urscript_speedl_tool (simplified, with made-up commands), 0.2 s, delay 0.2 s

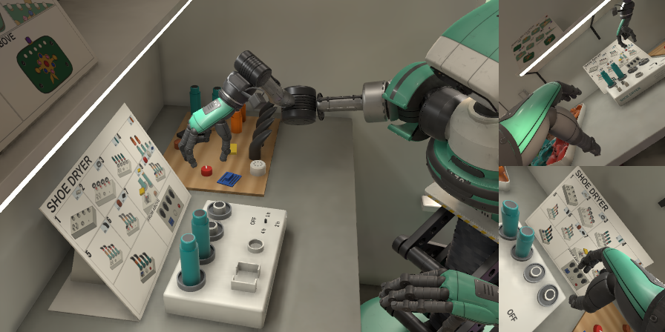R -88 604 971, -1 100 -1, -96 -1 -27, 53, tips 15 13 124, 23 80 125, 6 80 126, -10 40 66, -22 40 59. L 259 614 542, -59 79 18, 75 62 -23, 96, tips 15 12 123, 21 -106 124, 4 -106 125, -13 -107 122, -28 -104 102. Base. Camera 806, 0 54 84, 100 -1 0

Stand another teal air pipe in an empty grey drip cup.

right: speedl(in_tool([-0.204, -0.057, 0.003, -0.04, 0.03, 0.22]), a=5)
right: rq_move(115)
right: set_thumb([0.000, 0.000, 0.000])
right: set_index([0.000, 0.000, 0.000])
right: set_middle([0.000, 0.000, 0.000])
right: set_ring([0.000, 0.000, 0.000])
right: set_little([0.000, 0.000, 0.000])
left: speedl(in_tool([0.000, 0.000, 0.000, 0.00, 0.00, 0.00]), a=5)
left: rq_move(0)
left: set_thumb([0.000, 0.000, 0.000])
left: set_index([0.000, 0.000, 0.000])
left: set_middle([0.000, 0.000, 0.000])
left: set_ring([0.000, 0.000, 0.000])
left: set_little([0.000, 0.000, 0.000])
set_base([0.000, 0.000, 0.00])
